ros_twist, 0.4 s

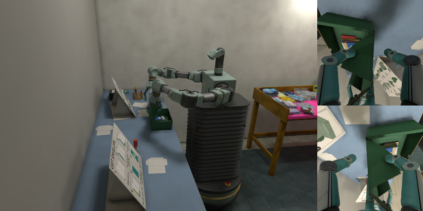R 542 -115 176, 15 40 -91, -77 62 15, 77, tips 0 -46 147, 40 25 146, -41 22 147. L 545 75 178, 14 -40 -91, 78 61 -15, 77, tips 0 46 147, 39 -25 146, -40 -22 147. Base. Camera 710 1680 896, -12 -91 -40, -99 13 0

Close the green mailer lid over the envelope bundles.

right_twist: {linear: {x: -0.084, y: -0.026, z: -0.073}, angular: {x: -0.12, y: -0.71, z: 0.22}}
right_gripper: {position: 0.075}
right_thumb: {thumb_x: 0.000, thumb_y: 0.000, thumb_z: 0.000}
right_index: {index_x: -0.001, index_y: -0.002, index_z: 0.002}
right_middle: {middle_x: 0.003, middle_y: -0.001, middle_z: 0.000}
left_twist: {linear: {x: -0.081, y: 0.030, z: -0.075}, angular: {x: 0.12, y: -0.71, z: -0.20}}
left_gripper: {position: 0.076}
left_thumb: {thumb_x: 0.000, thumb_y: 0.000, thumb_z: 0.000}
left_index: {index_x: 0.001, index_y: 0.003, index_z: 0.002}
left_middle: {middle_x: 0.000, middle_y: 0.000, middle_z: 0.000}
cmd_vel: {linear: {x: 0.000, y: 0.000}, angular: {z: 0.000}}
